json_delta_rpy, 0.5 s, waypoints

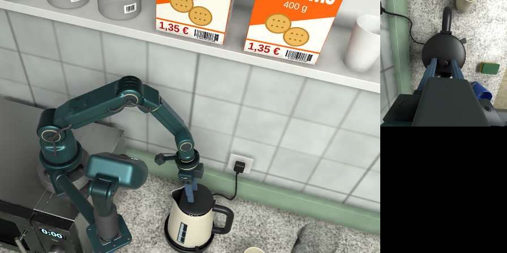R 317 -207 244, 13 -13 -98, -71 -70 0, 33. Camera -65 -681 1177, 40 56 -72, 86 -50 9

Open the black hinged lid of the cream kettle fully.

{"arm": {"position": {"x": 0.0, "y": 0.0, "z": -1.0}, "grip": 0.27}}
